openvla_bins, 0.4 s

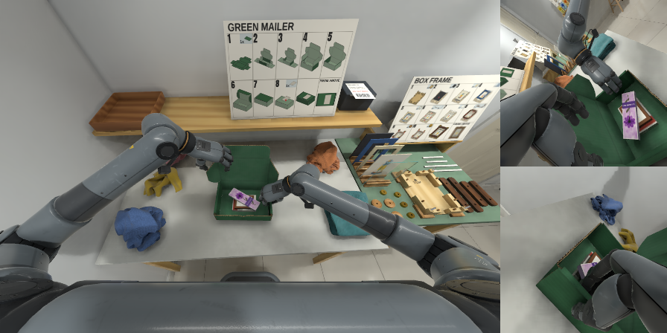R 84 151 707, -2 48 87, -99 9 -7, 5, tips 17 35 124, 24 57 125, 6 56 124, -13 53 121. L -120 2 584, -1 42 91, -100 7 -4, 55, tips 17 -10 124, 27 -82 125, 6 -82 124, -16 -82 121. Base. Head 0 53. Camera 714, 0 -60 -80

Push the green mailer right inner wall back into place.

128 128 128 128 128 128 0 128 127 129 128 129 128 128 128 128 128 127 127 131 112 107 128 103 77 157 128 127 128 128 128 128 128 128 128 128 127 128 128 128 128 128 128
